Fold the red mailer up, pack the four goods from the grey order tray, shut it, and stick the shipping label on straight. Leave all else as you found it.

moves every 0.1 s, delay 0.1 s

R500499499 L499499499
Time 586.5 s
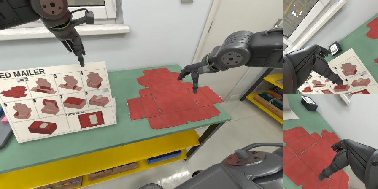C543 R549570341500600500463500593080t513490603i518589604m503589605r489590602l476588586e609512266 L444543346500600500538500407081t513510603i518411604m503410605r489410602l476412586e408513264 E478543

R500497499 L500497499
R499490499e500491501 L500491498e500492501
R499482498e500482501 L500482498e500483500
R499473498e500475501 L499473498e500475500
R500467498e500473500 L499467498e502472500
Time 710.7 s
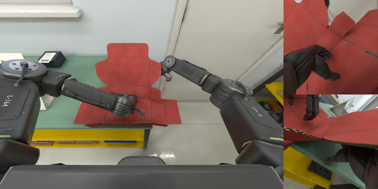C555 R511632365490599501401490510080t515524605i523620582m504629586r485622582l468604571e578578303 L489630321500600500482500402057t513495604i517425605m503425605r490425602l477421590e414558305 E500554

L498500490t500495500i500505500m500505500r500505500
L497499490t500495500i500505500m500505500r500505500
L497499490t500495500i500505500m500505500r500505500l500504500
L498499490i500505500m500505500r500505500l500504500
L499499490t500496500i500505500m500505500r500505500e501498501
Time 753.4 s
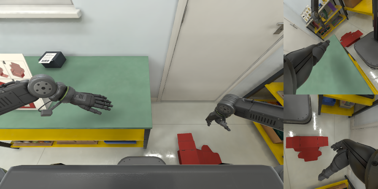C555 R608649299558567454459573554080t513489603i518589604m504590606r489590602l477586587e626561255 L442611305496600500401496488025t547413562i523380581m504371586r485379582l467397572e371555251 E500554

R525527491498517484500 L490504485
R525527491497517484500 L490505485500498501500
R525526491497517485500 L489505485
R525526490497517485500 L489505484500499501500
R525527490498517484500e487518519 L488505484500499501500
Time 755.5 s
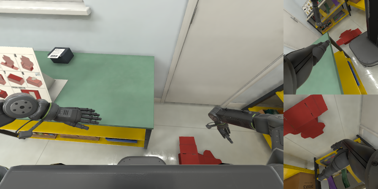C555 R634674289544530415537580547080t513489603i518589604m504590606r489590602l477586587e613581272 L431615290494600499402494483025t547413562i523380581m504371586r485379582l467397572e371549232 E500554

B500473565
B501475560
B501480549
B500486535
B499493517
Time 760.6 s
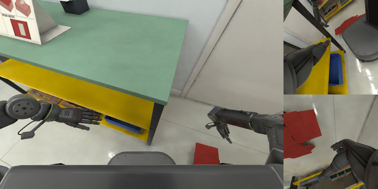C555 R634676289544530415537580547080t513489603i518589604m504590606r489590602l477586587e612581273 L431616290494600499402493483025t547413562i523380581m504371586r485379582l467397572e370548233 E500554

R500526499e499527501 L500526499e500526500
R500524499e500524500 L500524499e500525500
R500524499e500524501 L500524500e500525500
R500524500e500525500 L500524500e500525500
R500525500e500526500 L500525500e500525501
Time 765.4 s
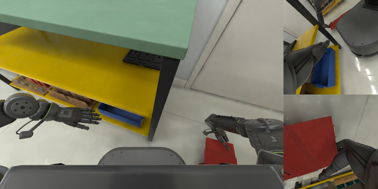C555 R634687280541521411541583538080t513492604i518588605m504589605r489588602l477584588e605593274 L431615291493600499402493483025t547413562i523380581m504371586r485379582l467397572e370549232 E500554

R500497499t500505500i500494500m500495500r500495500l500496502
R500497499t500505500i500495500m500494500r500494500l500495502
R499497499t500506500i500495500r500494500l500495502
R499497499i500495500m500495500r500494500
R500497499t500505500i500495500m500495500r500494500l500495501
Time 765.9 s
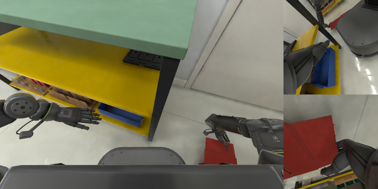C555 R634686280541521411541583538065t513502604i518579605m504580605r489579602l477576591e606592273 L431615291493600499402493483025t547413562i523380581m504371586r485379582l467397572e370549232 E500554

R500497499t500505500i500495500m500495500r500494500l500495500
R500497499t500505500i500495500m500495500r500494500
Rt500505500i500495500m500495500r500495500l499497500
R499498499t500504500i500495500m500495500r500495500l499495500
R499497499t500504500i500495500m500495500r500495500
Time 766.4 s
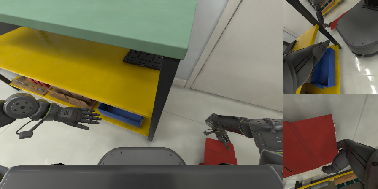C555 R634685279541521411541583538050t513509604i518571605m504573605r489571602l477570592e607591273 L431615291493600499402493483025t547413562i523380581m504371586r485379582l467397572e370549232 E500554

Rt500504500i500495500m500495500r500495500l500496500
Rt500504500i500495500m500495500r500495500l500495500
R500499500t500504500i500495500m500495500r500495500
R500499500t500504500i500495500m500495500r500495500l500495500
Rt500504500i500495500m500495500r500495500l500495500
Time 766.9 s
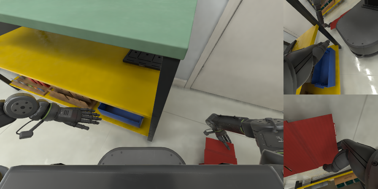C555 R634684279541521411541583538037t513515604i518564605m504565605r489564602l476562592e608590273 L431615291493600499402493483025t547413562i523380581m504371586r485379582l467397572e370549232 E500554

Rt500504500i500495500m500495500r500495500l500495500
Rt500504500i500495500m500495500r500495500l500495500
Rt500504500i500495500m499495500r500495500l501494500
Rt500504500i500495500m499495500r500495500l501494500
Rt500504500i500495500m500495500r500495500l500494500
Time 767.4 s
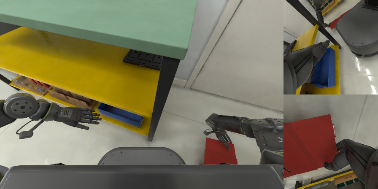C555 R634684279541521411541583538024t513520604i518556605m503558605r490556602l477555592e608590273 L431615291493600499402493483025t547413562i523380581m504371586r485379582l467397572e370549232 E500554

Rt500504500i500495500m500495500r500495500l500494500
Rt500505500i500495500m500495500r500495500l500494500
Rt499505500i500495500m500495500r500495500l500494500
Rt499505500i500495500m500495500r500495500l500495500
Rt500505500i500494500m500495500r500495500
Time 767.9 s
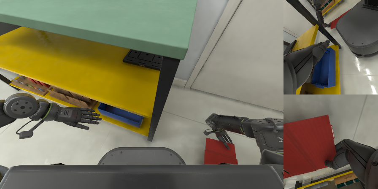C555 R634684279541521411541583538011t513526605i518549606m503550605r489549602l476546592e608590273 L431615291493600499402493483025t547413562i523380581m504371586r485379582l467397572e370549232 E500554

Rt500501500i500494500m500495500r500500499
Rm500495500r500501499
Rt500507498i500496498m500499499r500498499l501498499
Rt502522492i499490495m500496498l501497499
Rt504530486i498487493m501494496r501497499
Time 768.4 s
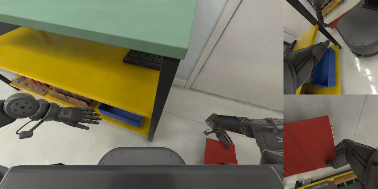C555 R634684279541521411541583538002t512528605i518541605m503545605r489548602l476544592e608590273 L431615291493600499402493483025t547413562i523380581m504371586r485379582l467397572e370549232 E500554

Rt504531484i498487493m501493496r501495498
Rt505532482i498485491m501492495r501494497
Rt505534479i496483490m500491494
Rt506533480
hold
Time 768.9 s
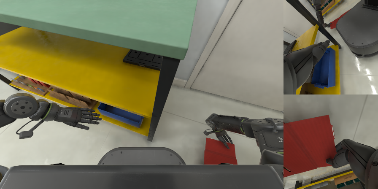C555 R634684279541521411541583538000t512532603i518541604m503545604r489548602l477541591e608590273 L431615291494600499402493483025t547413562i523380581m504371586r485379582l467397572e370549232 E500554

hold
R500499500
R500497500 L500497499
R500494500e501493501 L500494499e500496499
R500490500e500489501 L500490499e500491499
R500485500e499485501 L499486500e500486500
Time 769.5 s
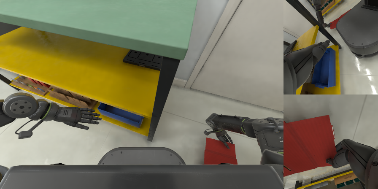C555 R634683279541521411541583538000t512533603i518541604m502545604r489548602l477541591e608589273 L431614290494600499402493483025t547413562i523380581m504371586r485379582l467397572e370549232 E500554

R500482500t506532481i498481489m502490495e499482500 L499482500e500482501
R500478500e500478500 L500477500e500478501
R500474500e501475500 L500474500e500476500
R500470500e503471499 L500470499e500474499
R500469500e503471499 L500470499e500474499
